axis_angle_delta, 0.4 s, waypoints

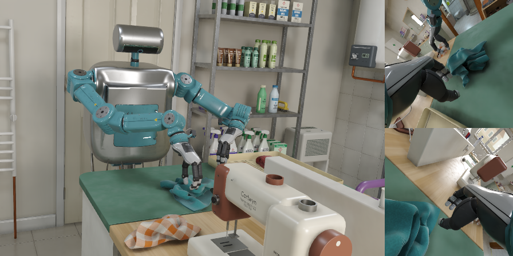R 672 21 944, 3 1 -100, 99 12 3, 38, tips 15 21 124, 21 74 126, 4 73 126. L 526 229 961, 8 -10 -99, -65 75 -13, 38, tips 16 -20 124, 21 -74 126, 4 -73 125. Base. Camera 1829 -558 1417, -88 43 -21, 43 90 7

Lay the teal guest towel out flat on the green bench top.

right position: 0.8 0.3 -1.7; rotation: -0.06 0.77 -0.64 2.6; gripper: 3.8; thumb: 0.0 0.0 0.0; index: 0.0 0.0 0.0; middle: 0.0 0.0 0.0
left position: 1.6 -3.0 -2.4; rotation: 0.12 0.12 0.99 27.8; thumb: 0.0 0.0 0.1; index: 0.0 0.0 0.0; middle: 0.0 0.0 0.0
base: 0.0 0.0 0.0
